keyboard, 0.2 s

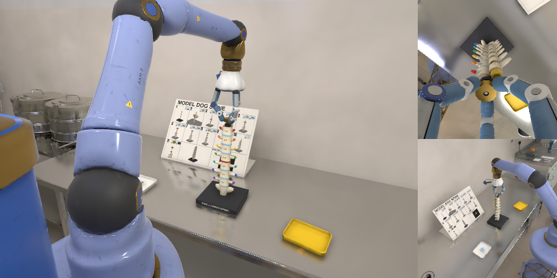R 71 220 794, 0 100 0, 99 0 -17, 22, tips 0 -19 147, 15 7 146, -18 11 146. Base. Camera 525, 1 35 94, 100 -4 0

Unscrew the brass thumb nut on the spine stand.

> q19 x15
